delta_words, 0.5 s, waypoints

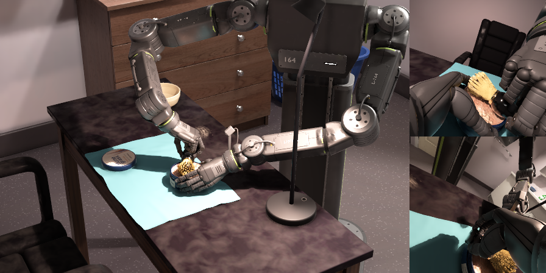R -57 1040 1679, 0 100 4, 100 0 1, 23, tips 12 21 104, 21 58 105, 5 55 104, -8 36 47, -18 35 43. L -56 1068 1616, -71 52 48, 56 0 83, 81, tips 13 14 101, 18 -92 103, 4 -91 104, -10 -88 102, -24 -84 87. Camera 1104, -1 51 86, 100 1 0

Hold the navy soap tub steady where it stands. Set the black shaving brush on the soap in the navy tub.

R down 1 tipaway 0 close 15t501505499i499497499m500498499r500500500l500500500 L down 1 away 1 tipaway 0 close 3t497493501i498509503m499505501r500505501l500500500
